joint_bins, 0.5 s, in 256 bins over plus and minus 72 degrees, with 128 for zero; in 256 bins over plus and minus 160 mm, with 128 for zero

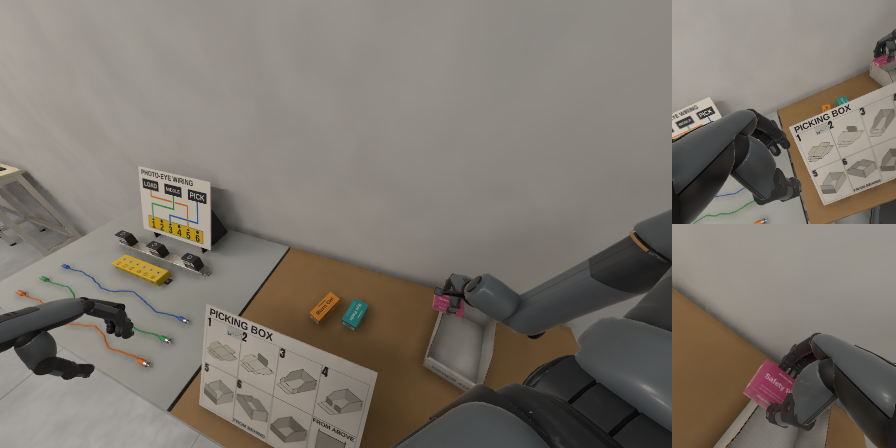R joints -25 124 -46 128 -8 -37 157, 325 -494 158, 1 0 -100, 70 -71 0, 44, tips 16 14 123, 26 75 125, 6 75 125, -15 74 121. L joints 116 117 -132 121 -52 45 147, 422 250 369, -16 -20 -97, -78 63 0, 43, tips 17 -17 123, 26 -76 125, 6 -76 124, -15 -77 121. Torso joints 844. Base. Camera 127 -35 760, 70 -31 -64, -41 -91 0

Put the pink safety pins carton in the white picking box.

126 120 118 120 127 125 140 78 129 128 129 128 128 128 128 128 128 128 128 128 128 128 128 128 128 128 128 114 128 128 128 128 128 128 128 128 128 128 128 128 128 128 128 128
